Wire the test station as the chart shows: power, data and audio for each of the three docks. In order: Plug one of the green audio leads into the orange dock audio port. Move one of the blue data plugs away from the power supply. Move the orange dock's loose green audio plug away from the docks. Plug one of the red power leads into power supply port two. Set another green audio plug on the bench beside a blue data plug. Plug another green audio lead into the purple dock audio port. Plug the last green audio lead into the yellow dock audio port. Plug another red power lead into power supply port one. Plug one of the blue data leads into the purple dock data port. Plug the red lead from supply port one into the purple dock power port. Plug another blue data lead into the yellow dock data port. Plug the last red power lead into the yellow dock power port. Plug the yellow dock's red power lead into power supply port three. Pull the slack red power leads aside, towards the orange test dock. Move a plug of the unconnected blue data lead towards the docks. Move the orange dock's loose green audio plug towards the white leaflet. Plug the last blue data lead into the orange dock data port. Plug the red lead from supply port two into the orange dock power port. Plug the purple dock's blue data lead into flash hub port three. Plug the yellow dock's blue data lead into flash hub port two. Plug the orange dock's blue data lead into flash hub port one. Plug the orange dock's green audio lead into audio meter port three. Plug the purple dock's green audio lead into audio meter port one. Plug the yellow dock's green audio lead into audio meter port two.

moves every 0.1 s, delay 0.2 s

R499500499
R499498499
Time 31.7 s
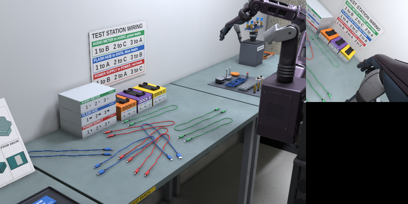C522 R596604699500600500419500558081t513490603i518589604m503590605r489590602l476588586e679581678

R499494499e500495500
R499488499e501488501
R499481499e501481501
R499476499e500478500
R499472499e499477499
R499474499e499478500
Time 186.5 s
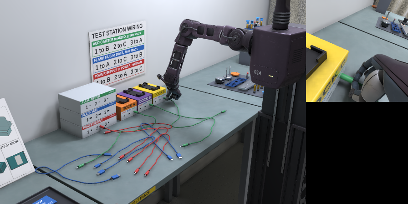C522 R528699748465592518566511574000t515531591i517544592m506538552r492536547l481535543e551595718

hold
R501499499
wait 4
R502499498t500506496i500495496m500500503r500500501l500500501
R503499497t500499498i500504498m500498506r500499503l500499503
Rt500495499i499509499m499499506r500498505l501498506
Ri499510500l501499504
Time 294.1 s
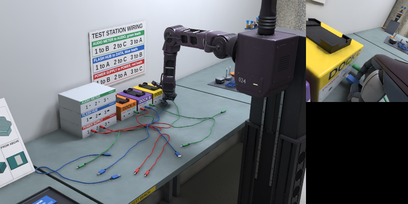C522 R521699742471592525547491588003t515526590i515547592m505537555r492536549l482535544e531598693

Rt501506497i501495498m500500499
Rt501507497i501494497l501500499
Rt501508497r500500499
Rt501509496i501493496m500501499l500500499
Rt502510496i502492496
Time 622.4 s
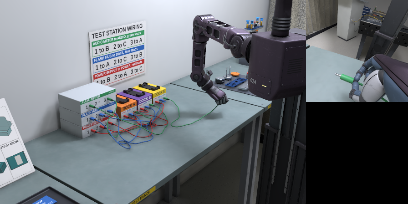C522 R594689711533589531569500427000t514530591i516544592m506538553r492535547l482535543e564586700

R498499497500497500500
R495499496500494501500
R491498493500489501500
R488498491500485501500
R485498490501482501500
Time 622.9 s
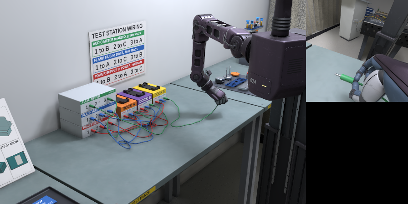C522 R593688710530589533573500431000t514530591i516544592m506538553r492535547l482535543e564585700

R484498489501481501500
R485497489501481502500
R485497490500480502500
R485497490500480502500
R484498490500481501500
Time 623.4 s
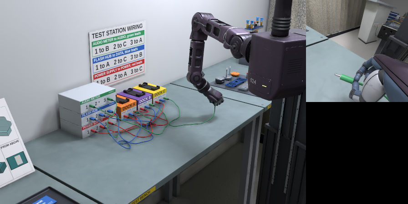C522 R585687706516590541591503458000t514530591i517544592m506538553r492535547l482535543e563583699

R485498490500481501500
R485498490500480501500
R485498490499480502500
R485497490499481502500
R485497490500481501500
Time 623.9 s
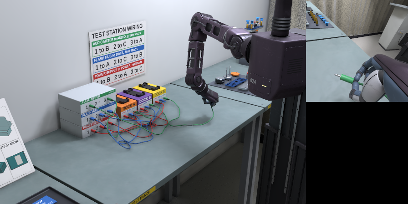C522 R577686701499590544600505493000t514530591i517544592m506538553r492535547l482535543e562584699

R485498490500480501500
R485498491499480501500
R485498491499480501500
R485497490499480501500
R485497490499480502500
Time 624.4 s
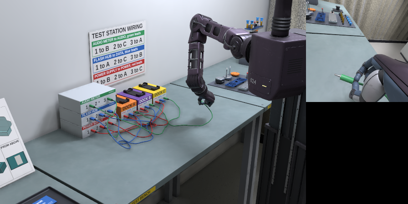C522 R568685697483591539596507527000t514530591i517544592m506538553r492535547l482535543e561586699

R485498491499481501500
R485498491499481501500
R485498492499481501500
R486497492499482501500
R490498493499487501500
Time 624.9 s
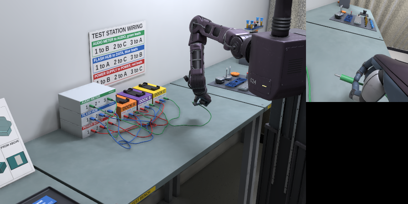C522 R560684692469591528581509558000t514530591i517544592m506538553r492535547l482535543e561588699

R493499495500491501500
hold
R499499499
hold
hold
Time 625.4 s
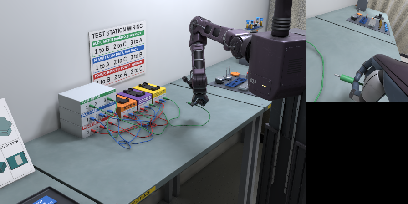C522 R556684690464591522569511572000t514530591i517544592m506538553r492535547l482535543e560589699

hold
B503500501
B511501505
R499500498 B523503511
B534504516
B544506520
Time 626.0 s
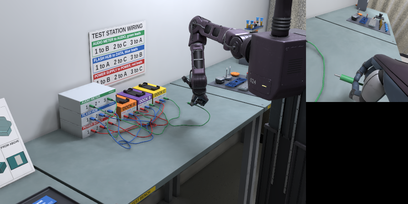C522 R554683689463591521569511572000t514530591i517544592m506538553r492535547l482535543e558589697

B553507524
B559508527
B563508530
B563508530
B562508529
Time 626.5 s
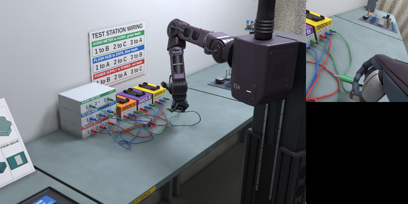C522 R526683668462591518563511577000t514530591i517544592m506538553r492535547l482535543e530589677

B560508528
B554508526
B547507522
B537505518
B526503512
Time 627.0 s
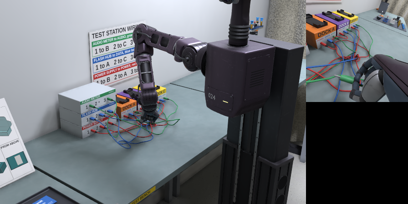C522 R492683637460591514554510583000t514530591i517544591m506538553r492535547l482535543e495589647

B515501507
hold
hold
hold
hold
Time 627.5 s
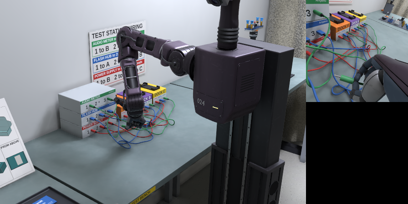C522 R479683624460591513551510586000t514530591i517544591m506538553r492535547l482535543e482589634

hold
hold
R501494500500501500500
R501487501500502500500
R498478503500504500500
